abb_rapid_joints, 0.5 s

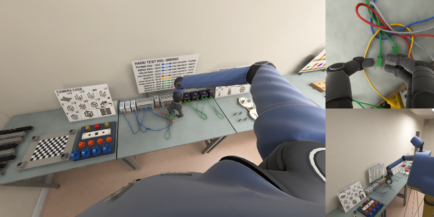R joints 75 43 -105 101 -67 -15 110, 680 -256 31, 0 0 -100, 81 59 0, 24, tips 0 -24 158, 15 23 160, -15 22 160. Torso joints 875. Base. Head -12 52. Camera 131 -22 883, 60 -12 -79, -21 -98 0
MoveAbsJ [75.1,43.4,-105.0,101.2,-67.3,-15.5,109.8], vmax, fine, tool0;
g_MoveTo 24.1;
Set_thumb [0.0,-24.2,158.5];
Set_index [15.2,22.5,160.1];
Set_middle [-15.2,22.3,160.0];
Set_torso [874.7];
Set_base [0.0,0.0,0.0];
Set_head [-11.9,52.0];

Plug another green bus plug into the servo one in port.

MoveAbsJ [73.3,43.0,-105.1,99.6,-65.6,-16.7,109.1], vmax, fine, tool0;
g_MoveTo 24.0;
Set_thumb [0.0,-24.2,159.1];
Set_index [15.2,22.2,160.2];
Set_middle [-15.2,22.1,159.9];
